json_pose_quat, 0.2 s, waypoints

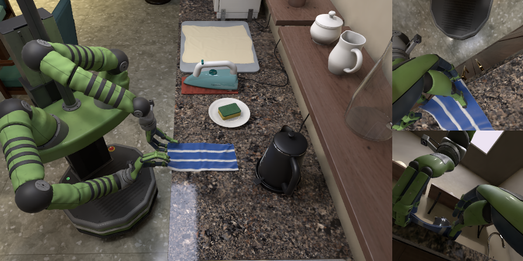R 560 92 31, 67 74 0, 0 0 100, 33, tips 15 17 147, 23 65 143, 6 66 144. L 499 180 19, 59 52 -61, 41 46 79, 32, tips 15 -18 147, 23 -65 144, 6 -66 144. Camera 1096 -303 991, -45 47 -76, 72 70 1
{"right": {"position": [0.560, 0.092, 0.031], "rotation": [0.256, 0.255, 0.658, 0.661], "gripper": 0.033, "thumb": [0.015, 0.017, 0.147], "index": [0.023, 0.065, 0.143], "middle": [0.006, 0.066, 0.144]}, "left": {"position": [0.499, 0.180, 0.019], "rotation": [0.196, 0.342, 0.831, 0.393], "gripper": 0.032, "thumb": [0.015, -0.018, 0.147], "index": [0.023, -0.065, 0.144], "middle": [0.006, -0.066, 0.144]}}

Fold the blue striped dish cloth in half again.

{"right": {"position": [0.563, 0.096, 0.035], "thumb": [0.015, 0.017, 0.146], "index": [0.023, 0.066, 0.143], "middle": [0.006, 0.066, 0.143]}, "left": {"position": [0.498, 0.179, 0.022], "gripper": 0.025, "thumb": [0.015, -0.023, 0.147], "index": [0.022, -0.062, 0.143], "middle": [0.006, -0.065, 0.143]}}
